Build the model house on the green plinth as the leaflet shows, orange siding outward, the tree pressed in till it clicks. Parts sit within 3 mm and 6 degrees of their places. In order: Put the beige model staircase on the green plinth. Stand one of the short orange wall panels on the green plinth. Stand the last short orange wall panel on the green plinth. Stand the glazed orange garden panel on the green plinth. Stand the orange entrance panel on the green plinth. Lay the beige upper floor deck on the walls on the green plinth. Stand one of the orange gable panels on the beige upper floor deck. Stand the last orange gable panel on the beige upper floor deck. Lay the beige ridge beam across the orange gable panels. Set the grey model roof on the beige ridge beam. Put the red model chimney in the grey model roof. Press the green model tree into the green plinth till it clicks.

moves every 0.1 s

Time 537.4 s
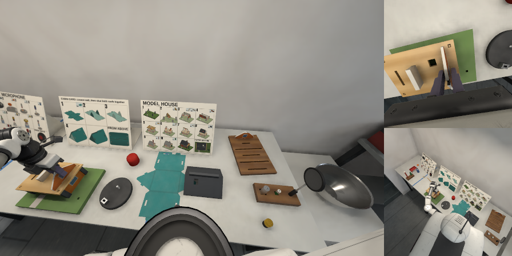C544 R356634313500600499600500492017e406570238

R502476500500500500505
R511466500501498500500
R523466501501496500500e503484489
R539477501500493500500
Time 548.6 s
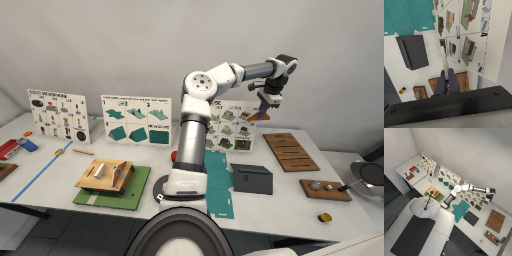C544 R582599373500600500495500600006e504545330

B507547500
B507546500
B507545500
B506543499
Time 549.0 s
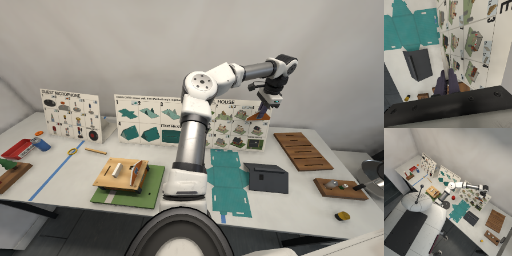C544 R582599373500600500495500600006e504545330

B506541499
B506538499
B506536500
B505533500
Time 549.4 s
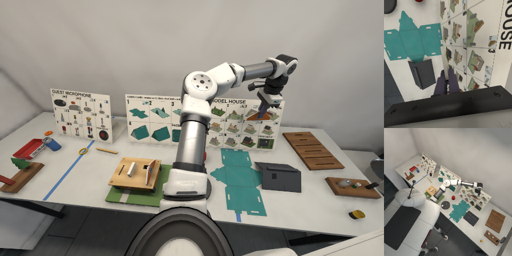C544 R582599373500600500495500600006e504545330

B504530500
B504527500
B503524500
B503520500
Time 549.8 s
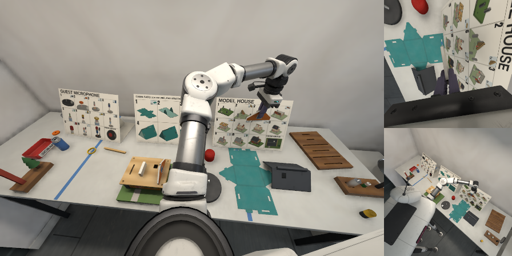C544 R582599373500600500495500600006e504545330

B502516499
B502512499
B501508500
hold
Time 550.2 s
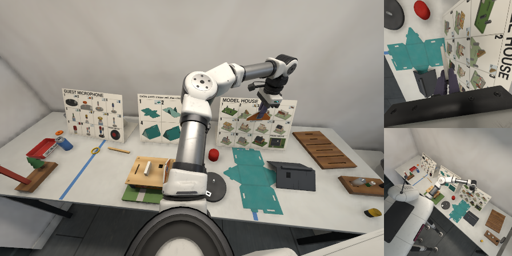C544 R582599373500600500495500600006e504545330

hold
hold
R489501496500504500500
R476502492500508500500
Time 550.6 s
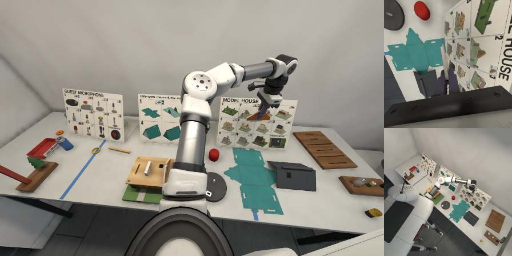C544 R581600373500600500497500600006e502544329

R461504488500512500500e454500500
R453504484499515500500e446507500
R447505483499517500500e441507496
R445505482499518500500
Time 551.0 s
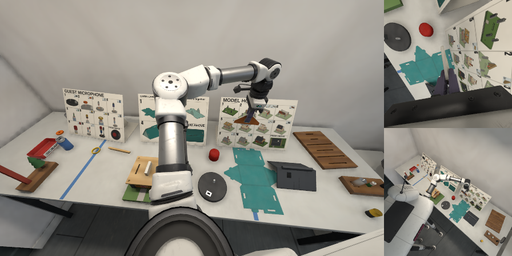C544 R563601367500600500516500599006e482545329

R444505481500518500500
R444505481500518500500
R443505481499518500500
R443506481499518501500
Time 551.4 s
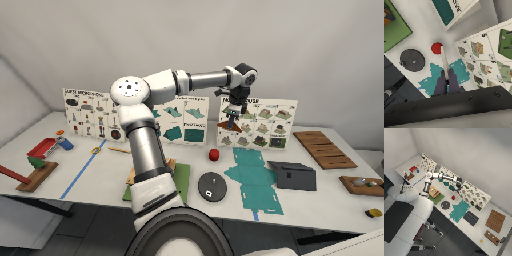C544 R541603359500600501540499591006e458545322

R443506481499518501500e449510474
R444506481499519501500
R443506481499519500500
R444505482500518500500
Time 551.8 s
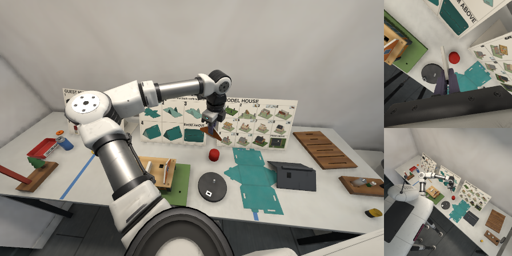C544 R518606352500600500563500578006e438549309

R444505482500518500500
R444505482499518501500
R444506481499518501500
R444506481500518500500e468510451
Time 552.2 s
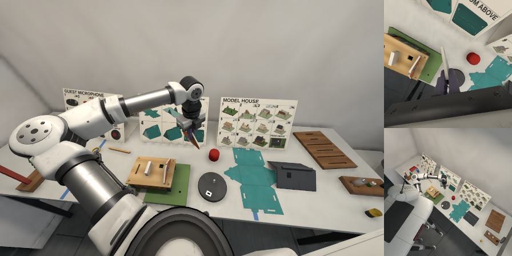C544 R498608345500600500578500562006e422554292

R444505481500518500500
R444505482500518500500
R444506482499518500500
R444506482499519501500
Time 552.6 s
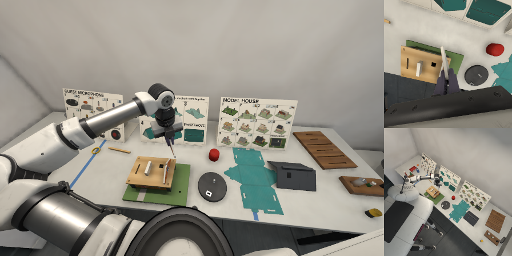C544 R472610337501600500593499538006e411560271

R444505482500519501500
R445505482500518500500
R445508482500518500500
R447512482500518501500e495522457
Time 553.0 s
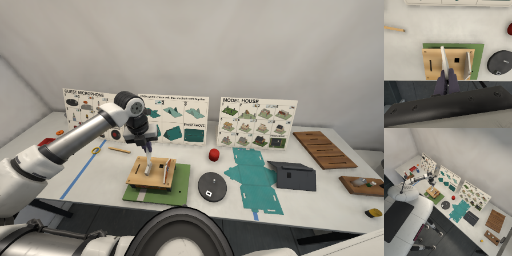C544 R450613329501600500599499513006e406567251

R454521485500517501500
R464529489500515500500
R479531494500509500500
R492526497500504501500
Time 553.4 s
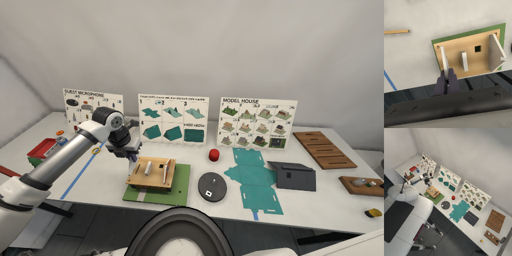C544 R435623324501600500600499493006e405577239

R500515499
R501506500
hold
hold
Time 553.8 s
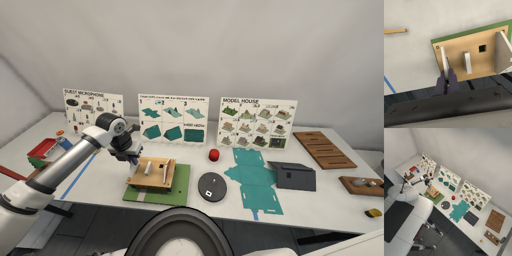C544 R435627324499600500600501492006e405578239

hold
R500505500499500500500
R499511499
R499512499
R500509500
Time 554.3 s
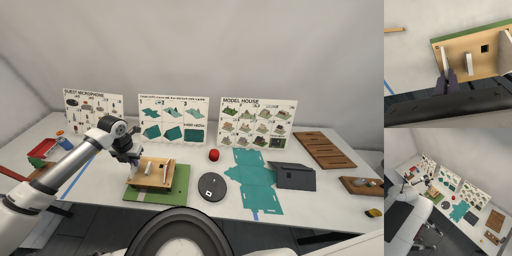C544 R434630324500600499600500492006e405580239

R500507500
R500506500
R500506500
R500505500
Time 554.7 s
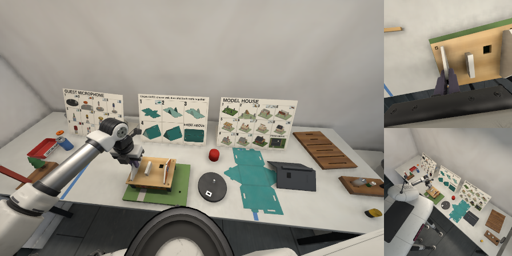C544 R434633324499600499600500492006e405581239

R500503500
R500501500
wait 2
R500501500499500500515
R500501500499500500511
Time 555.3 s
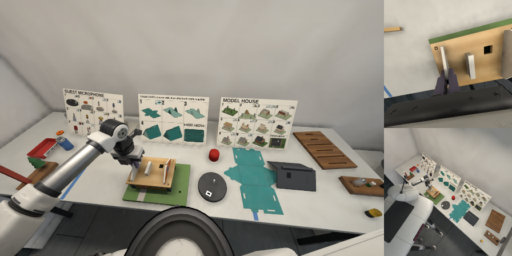C544 R434634324499600499600500492006e405581239

hold
hold
hold
hold
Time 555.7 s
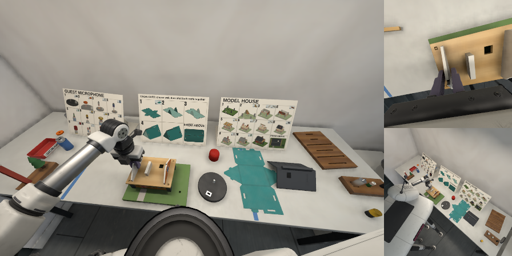C544 R434634324499600498600500492017e405581239

hold
hold
R500488500
R499476501500500500506
R496468503500503500500
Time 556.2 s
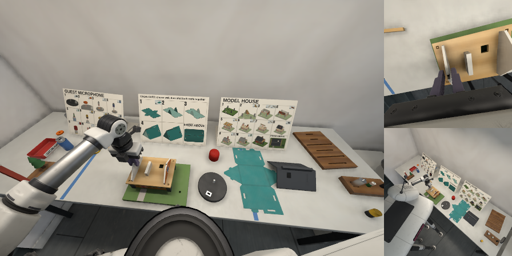C544 R434628324499600498600500492017e405579239

R492470507500507500509
R487482511500512500500
R483495514500517500515
R481504517500519500500
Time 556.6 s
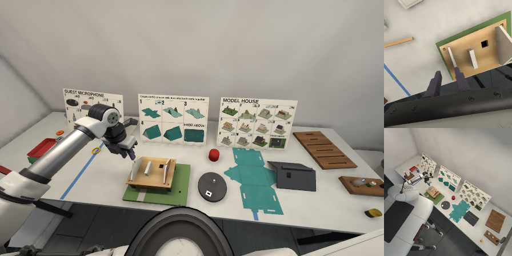C544 R429622328499600499596500473032e405575242

R479506518500520500506
R479507518501520500500
R479507518501520500507
R479507518501520500500e500508512
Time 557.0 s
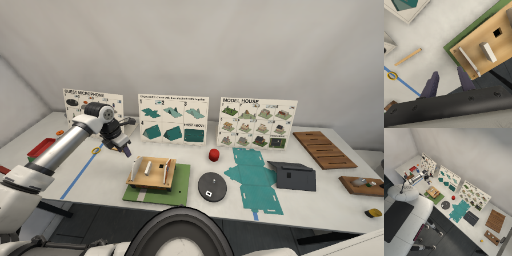C544 R420625336500600499585500447045e405577247

R479507518500520500506
R479507518500520500500
R479506518500520501505
R479507518500520501500
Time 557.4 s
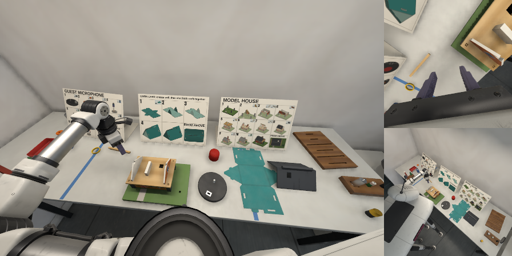C544 R413627342500600499570500428056e405578253

R479507518501520500500
R479507518501520500500
R479506518501520500500
R479506518500520501500
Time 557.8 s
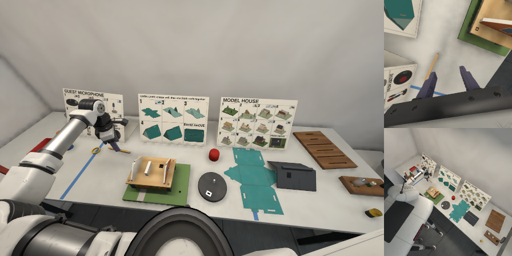C544 R403630350500600500544500410056e406579259

R479507518500520501500
R480509517500520501500
R481510516500519500500
R482512515500519500500
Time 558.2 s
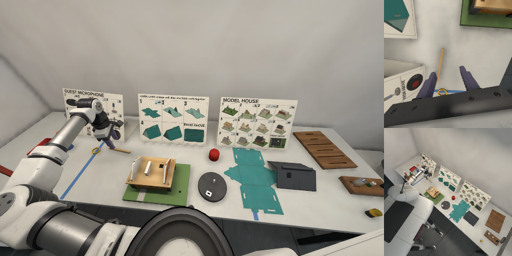C544 R395634357500600499517499402056e408580267

R483514515501520500500
R483517515501520500500
R484519514500520500500
R486519512500519501500
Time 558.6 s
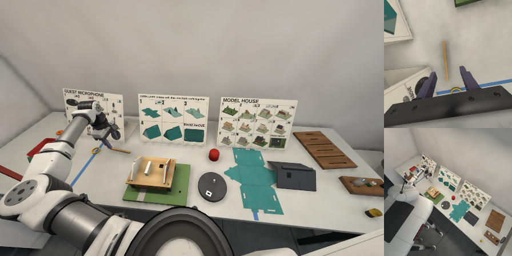C544 R388641363501600500489500401056e410582274

R488519510500516501500
R492521506500510501500
R497522503500504500500
R499515501
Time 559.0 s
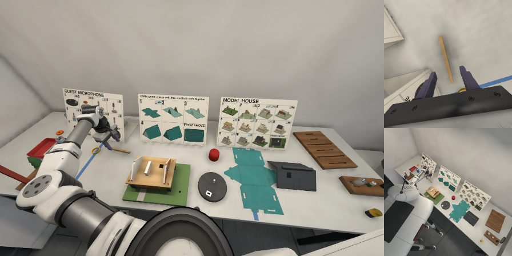C544 R386649365500600500477500403056e412586278

hold
hold
hold
R501508500
R502516500500500500479
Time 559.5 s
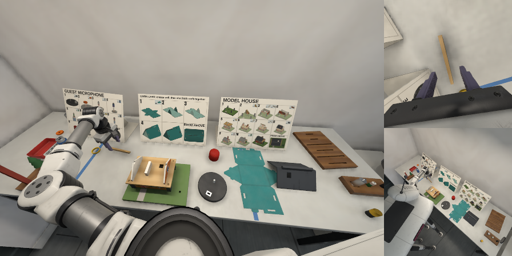C544 R386650365500600500477500403056e412587279

R503522500
R502522500500500500468
R501520500
R500517501
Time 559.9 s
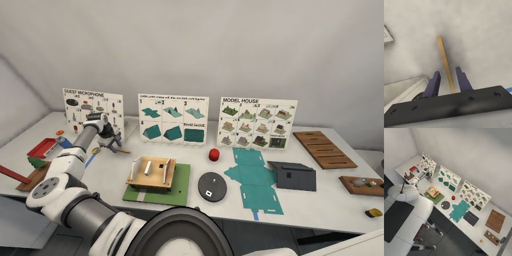C544 R387659365500600500477500403030e412591279

R500510500
hold
hold
R500500500500500500476
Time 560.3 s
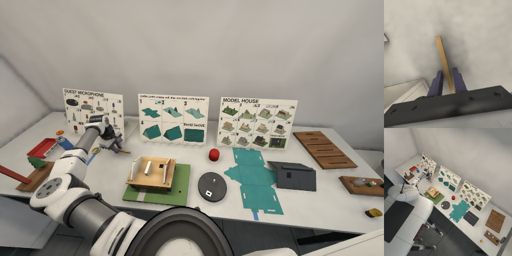C544 R387661365500600500477500403024e413592279

hold
hold
hold
hold
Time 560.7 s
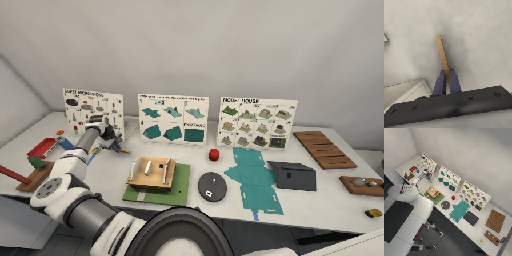C544 R387662365500600500477500403009e413592279

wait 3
R500493500
R500486500
R500480500
R500479500
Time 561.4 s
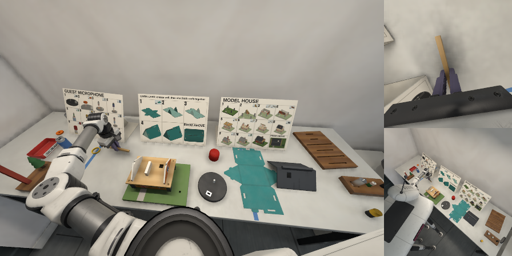C544 R387657365500600500477500403009e412590279

R500480501
R500483500
R500490500
hold
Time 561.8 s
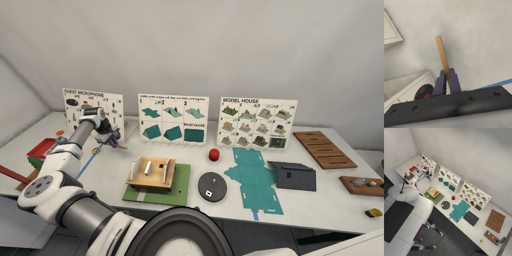C544 R387650365500600500477500403009e412586278

hold
hold
hold
R506492497499499500500
R514484493497498501500e497494495
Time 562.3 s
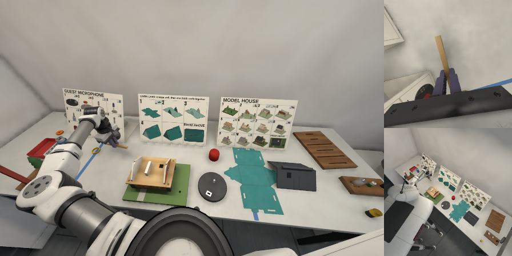C544 R388648364500600499478499402009e412586278

R523474490496497501500e496489491
R529469488496497501500e496487489
R533464486496497500500e495483489
R536464484496497500500
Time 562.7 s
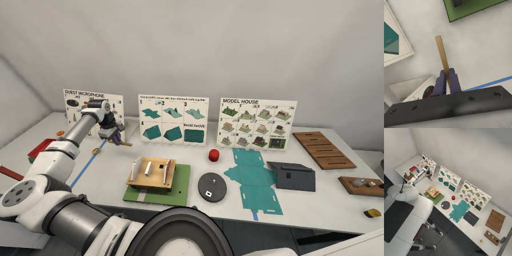C544 R400636359498600494482494402009e410580274

R538465483496497500500
R539464483497498500500
R541468480497498500500e499469491
R542471478496498500500e500466489
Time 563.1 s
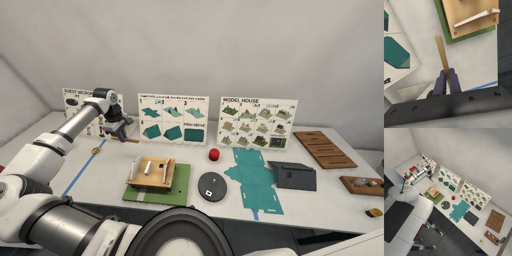C544 R416622352497599490486489402009e408572269

R542475474495497500500e502461488
R542481471495497499500e502470488
R541487467495497499500e501478486
R541492463495498499500e499489484
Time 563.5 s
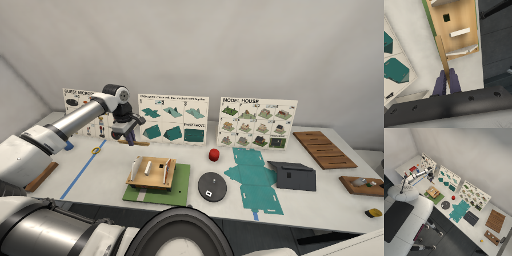C544 R432615340498599484489483402009e409560264

R540496460495498500500
R539500460495498500500
R535504464495498499500
R530508470495498499500
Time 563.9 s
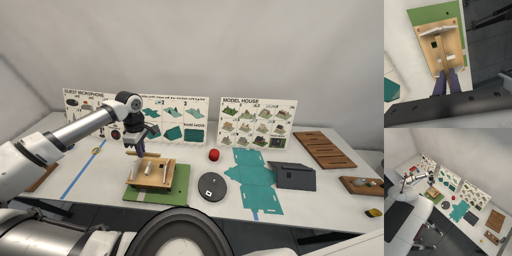C544 R447615325498597477492477403009e408557258

R518514482
R508518493
R501513499
R500505500
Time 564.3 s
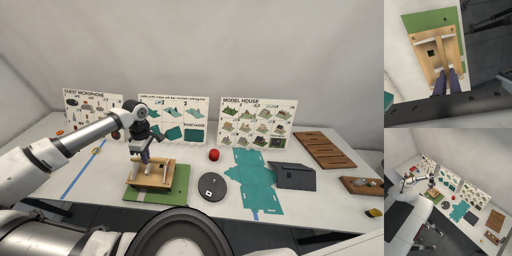C544 R450621322498597475492475403009e408559257

hold
hold
hold
R501506501
R502511501
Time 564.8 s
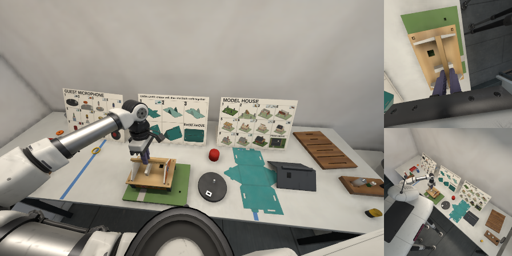C544 R450621322498597476492475403009e408560257

R501511501
R500507501
R500505500
hold
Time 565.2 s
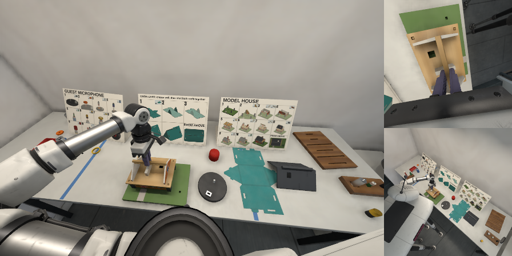C544 R451625322498597475492475403009e408561258

R500502500
hold
R500501501
hold
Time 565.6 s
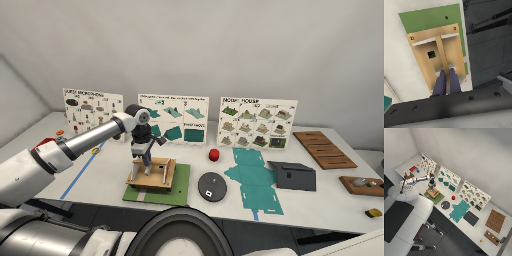C544 R451626322498597475492475403009e408562258

R500501501503501500500
R500502501507500500500
R500503501511500499500
R500504500512500499500
